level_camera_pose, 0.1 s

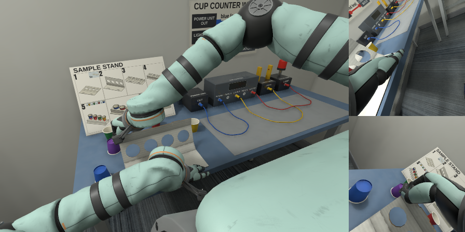R -178 335 418, -18 98 11, -70 -20 69, 0, tips 29 54 86, 17 35 54, 5 34 54. L 37 448 315, 9 99 -8, -40 -4 -91, 24, tips 46 -87 62, 22 -120 81, 4 -129 86. Base. Camera 444, -2 51 86, 100 4 0
R455584355482598511430480569000t500500500i500500500m500500500 L509612329509599492460496409024t500500500i500500500m500500500 B500500500

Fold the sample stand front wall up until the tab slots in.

R456585355t500500501 L509613328508599488460492409009m498514512
